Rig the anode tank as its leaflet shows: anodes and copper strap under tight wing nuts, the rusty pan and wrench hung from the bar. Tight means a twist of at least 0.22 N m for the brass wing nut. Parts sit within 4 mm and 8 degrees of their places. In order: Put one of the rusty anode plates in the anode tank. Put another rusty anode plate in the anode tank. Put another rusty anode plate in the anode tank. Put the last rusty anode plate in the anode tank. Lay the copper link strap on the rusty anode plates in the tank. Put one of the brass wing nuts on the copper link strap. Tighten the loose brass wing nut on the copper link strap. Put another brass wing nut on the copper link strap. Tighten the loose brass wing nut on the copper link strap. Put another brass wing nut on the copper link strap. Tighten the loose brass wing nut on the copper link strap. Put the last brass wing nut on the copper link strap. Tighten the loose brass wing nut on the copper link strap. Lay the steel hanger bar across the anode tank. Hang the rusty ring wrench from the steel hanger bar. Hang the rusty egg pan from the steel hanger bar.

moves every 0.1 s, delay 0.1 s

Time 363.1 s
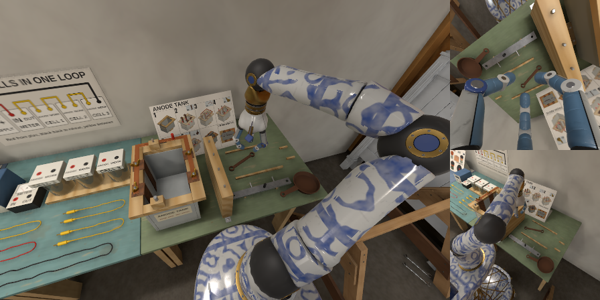C548 R528614364495600498427498568036t500474647i522513647m478513646e579555296

R545522501
R530534501
R517544501
R508552501e512517508
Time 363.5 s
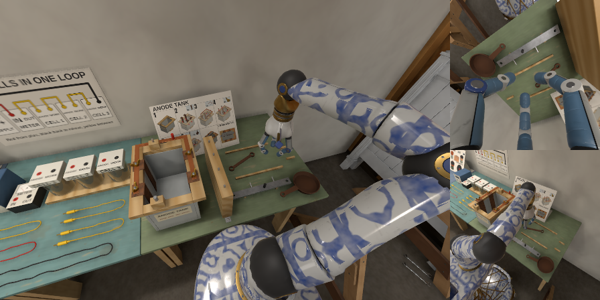C548 R544623365496600497427499568036t500474647i522513647m478513647e586559293

R502555500e511519512
R500556500e509518514
R500556500e507518516
R499555499e507520517
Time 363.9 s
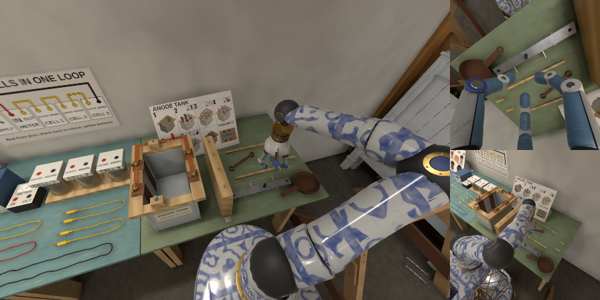C548 R546649365496600497427500568036t500474647i522513647m478513647e591569300

R499553498e506521517
R499543499e505518514
R499531499
R499518499
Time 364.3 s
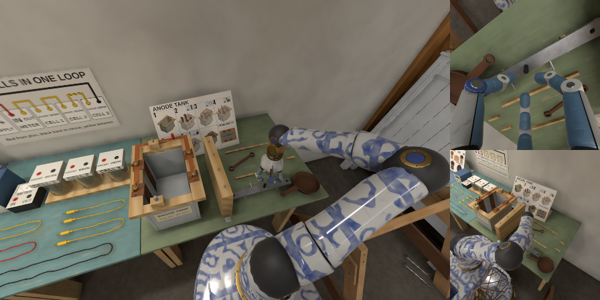C548 R546668364496600497427500568036t500474647i522513647m478513647e593575305

hold
hold
hold
R500510500
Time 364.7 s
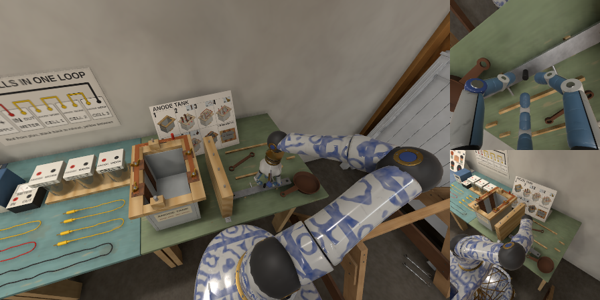C548 R546673364496600497427499568036t500474647i522513647m478513647e593577307

R499519500500499501500
R499521500
R500517500e503512506
R500510500
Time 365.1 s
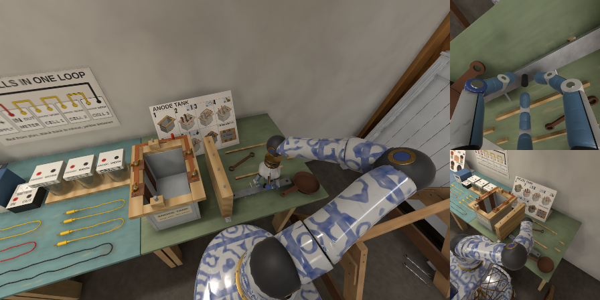C548 R546679364495600497426499567036t500474647i522513647m478513647e593580309

hold
hold
hold
Rt500503500i498499500m502499500
Rt500505500i496497500m504498500
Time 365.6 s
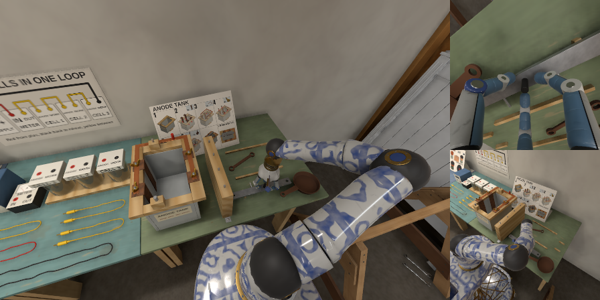C548 R546682364495600497426499567035t500475647i522513647m478513647e594582310

Rt500505500
Rt500505500i496497500m504498500
Rt500505500i495498500m504497500
Rt500505500i495498500m504497500
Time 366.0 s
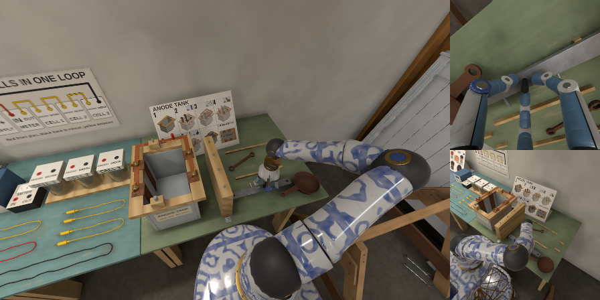C548 R546682364495600497426499567023t500481647i517509647m482510647e594582310

Rt500505500i495498500m504497500
Rt500505500i495497500m505498500
Rt500505500i495497500m505498500
Rt500505500i495497500m505498500
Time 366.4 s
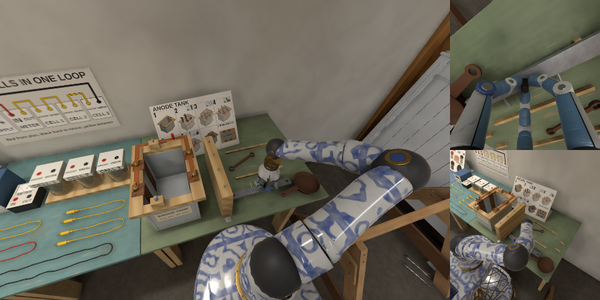C548 R546682364495600497426499567012t500487647i512507647m488507647e594582310

Rt500500499i499499500m505497500
Rt500499499m505497500
Rt500508496i491495495m507496496
Rt500518492i480488487m517490488
Rt500522489i475485482m522487483
Rm522487483
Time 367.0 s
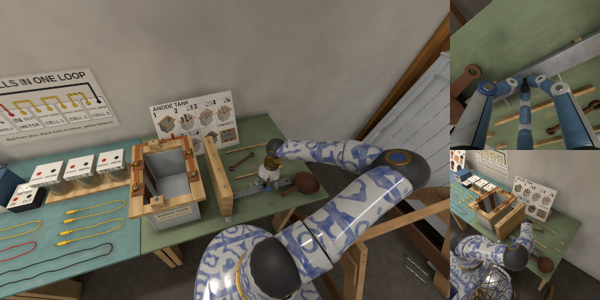C548 R546682364495600497426499567006t500489647i510506647m492506646e594582310

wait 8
R499493501
R499485501
R500479500t500520488i475483481m523486482
R500473499500500501500t500522486i472482477m525484478
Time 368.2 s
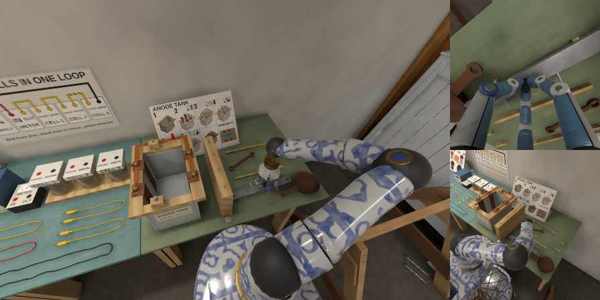C548 R546679364495600497426499567006t500489647i510507647m492506646e593579308

R500465499499500503500t500525484i469480473m527482476e502490484
R500458499498500506500i467479471m528481475
R501452500496500510500i467479470m527481475
R502447501496500511500e506496481
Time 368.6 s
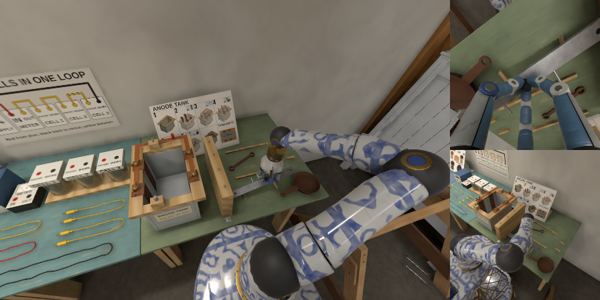C548 R546664364490599495426496567005t500490646i510506648m493506646e595575300

R501443501497500507500e502492484
R501441500
R500440500
R500440500
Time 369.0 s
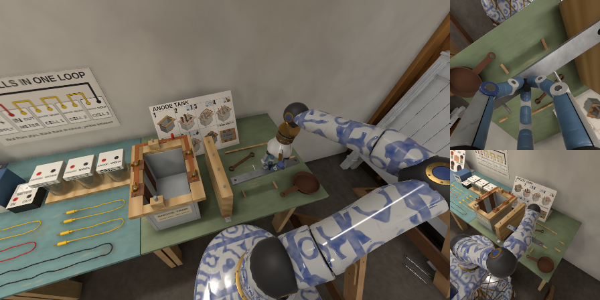C548 R546640364482598492427492567005t500490646i510506647m493506646e593569294

R500442501e491485495
R500448501e492489498
R500460501e492491499
R499471500e493493500
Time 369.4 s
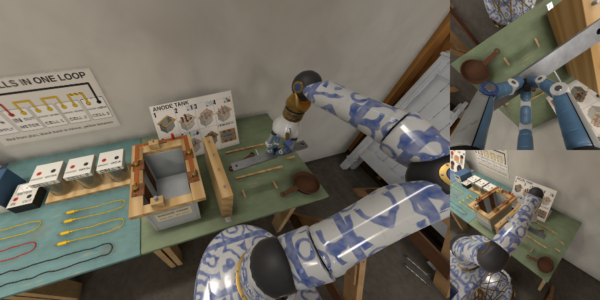C548 R546620364482598492427492568005t500490646i510506647m493506646e590564292

R499484500e496496500
Re499498500
hold
hold
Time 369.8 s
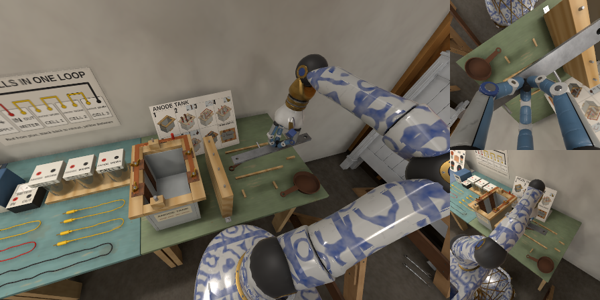C548 R546613364482598492427492567005t500490646i510506647m493506646e588562292

R492498499500504501500
R482497497500508501500
R471497495499513501500
R461497493499517501500
